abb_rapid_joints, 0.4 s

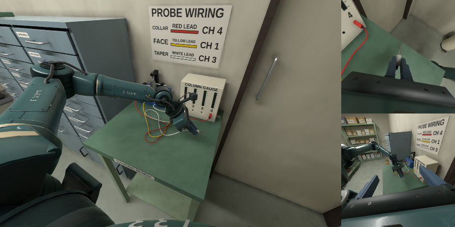R joints 40 31 3 108 -69 85 -40, 438 -159 1172, 12 98 -12, 98 -10 15, 110. L joints 97 57 -112 107 -80 36 -18, 498 158 912, 30 -54 -78, -88 -48 0, 13. Torso joints 373. Base. Head 30 38. Camera 104 44 1313, 68 40 -62, 51 -86 0
T_ROB_R: MoveAbsJ [39.9,31.0,2.8,108.0,-69.3,85.4,-40.1], vmax, fine, tool0;
T_ROB_R: g_MoveTo 110.0;
T_ROB_L: MoveAbsJ [96.8,56.8,-112.2,107.3,-79.6,35.8,-18.4], vmax, fine, tool0;
T_ROB_L: g_MoveTo 12.5;
Set_torso [373.0];
Set_base [0.0,0.0,0.0];
Set_head [30.4,38.1];

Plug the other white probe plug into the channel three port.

T_ROB_R: MoveAbsJ [39.8,31.0,2.8,108.0,-69.3,85.4,-40.2], vmax, fine, tool0;
T_ROB_L: MoveAbsJ [100.2,52.7,-116.8,108.2,-102.8,33.2,19.7], vmax, fine, tool0;
T_ROB_L: g_MoveTo 0.0;
Set_base [0.1,0.0,0.0];
